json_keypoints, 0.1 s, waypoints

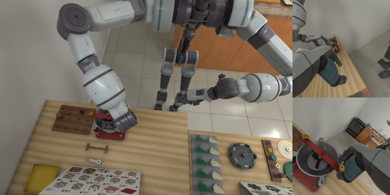R 527 -347 188, 0 2 -100, -98 -19 0, 28, tips 21 34 153, 33 82 155, 9 82 154. L 415 24 225, -2 -2 -100, 2 100 -2, 23, tips 21 -28 153, 22 -88 154, 9 -54 93. Base. Camera 916 -216 1113, -50 -2 -87, -9 100 3
{"right": {"points": [527.1, -349.2, 308.0, 550.4, -342.1, 188.1, 503.5, -351.0, 187.9], "thumb": [20.7, 34.2, 152.9], "index": [33.2, 82.3, 154.5], "middle": [8.9, 82.5, 154.3]}, "left": {"points": [417.6, 25.5, 345.3, 415.1, 45.0, 224.9, 414.2, 2.0, 225.7], "thumb": [21.5, -27.9, 153.0], "index": [22.1, -88.5, 154.2], "middle": [8.6, -54.3, 92.9]}, "base": [0.0, 0.0, 0.000]}

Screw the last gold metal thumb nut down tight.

{"right": {"points": [527.8, -346.2, 308.6, 547.5, -335.0, 188.5, 506.1, -355.2, 188.6], "thumb": [21.3, 36.2, 153.0], "index": [33.3, 79.7, 154.5], "middle": [8.9, 80.5, 154.3]}, "left": {"points": [417.3, 25.2, 345.3, 414.9, 44.7, 224.9, 414.0, 1.5, 225.7], "thumb": [21.6, -28.5, 153.1], "index": [21.8, -88.5, 154.2], "middle": [8.4, -54.3, 92.2]}, "base": [0.2, -0.2, 0.000]}
